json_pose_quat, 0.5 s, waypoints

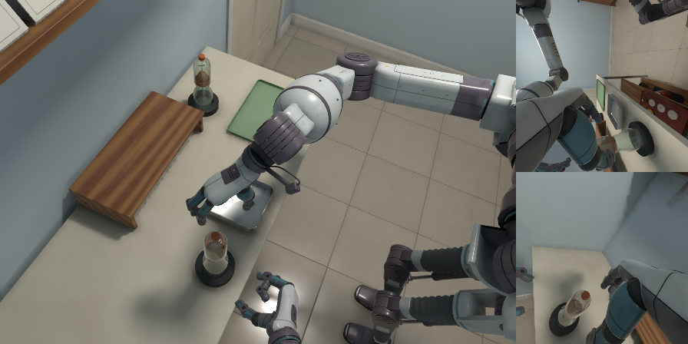R 676 297 291, 1 0 -100, 72 69 1, 93, tips 22 1 153, 30 114 155, 5 115 155. L 537 409 190, 80 -16 -58, 19 98 0, 40, tips 22 -17 153, 21 -99 155, 9 -54 93. Base. Camera 492 675 1130, 16 -52 -84, -90 -43 9
{"right": {"position": [0.676, 0.297, 0.291], "rotation": [0.002, 0.391, 0.920, 0.003], "gripper": 0.093, "thumb": [0.022, 0.001, 0.153], "index": [0.030, 0.114, 0.155], "middle": [0.005, 0.115, 0.155]}, "left": {"position": [0.537, 0.409, 0.190], "rotation": [0.459, 0.085, 0.883, -0.045], "gripper": 0.040, "thumb": [0.022, -0.017, 0.153], "index": [0.021, -0.099, 0.155], "middle": [0.009, -0.054, 0.093]}, "base": [0.000, 0.000, 0.000]}

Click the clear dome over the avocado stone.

{"right": {"position": [0.694, 0.170, 0.275], "rotation": [0.000, 0.391, 0.920, 0.001], "middle": [0.005, 0.114, 0.155]}, "left": {"middle": [0.009, -0.054, 0.092]}}
